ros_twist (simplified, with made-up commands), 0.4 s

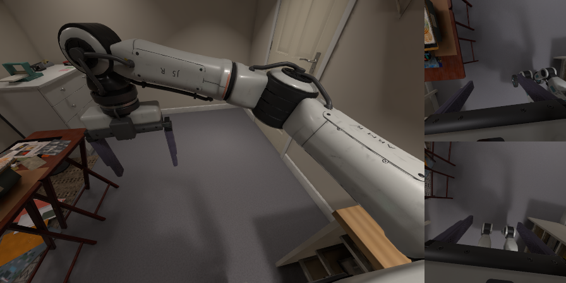R 432 84 969, 0 0 -100, 0 -100 0, 128. L 356 465 1023, 0 0 -100, 0 -100 0, 128. Base. Head -14 40. Camera 151 -21 1259, 74 -19 -64, -25 -97 0

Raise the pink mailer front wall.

right_twist: {linear: {x: 0.000, y: -0.002, z: -0.001}, angular: {x: 0.00, y: 0.00, z: 0.00}}
right_gripper: {position: 0.128}
left_twist: {linear: {x: 0.003, y: -0.002, z: -0.001}, angular: {x: 0.00, y: 0.00, z: 0.00}}
left_gripper: {position: 0.128}
cmd_vel: {linear: {x: -0.001, y: 0.000}, angular: {z: -0.192}}
head: {pan: 0.00, tilt: 0.00}
